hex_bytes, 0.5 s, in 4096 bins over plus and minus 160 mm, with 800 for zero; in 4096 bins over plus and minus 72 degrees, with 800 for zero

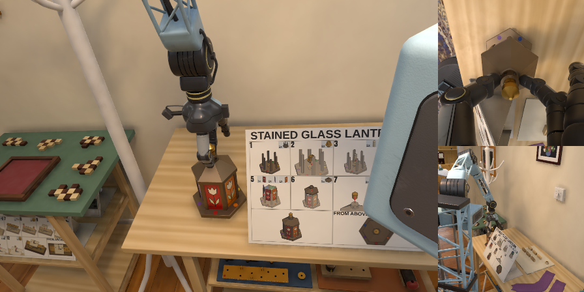R -86 495 632, 1 100 3, 15 -3 99, 30, tips 0 -29 176, 30 103 173, 0 24 178, -30 100 175. Camera 680, -8 60 80, 99 13 0

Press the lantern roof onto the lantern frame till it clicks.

7FC80D6E182C7FA7FFC298007C180780080080080083C805800800800
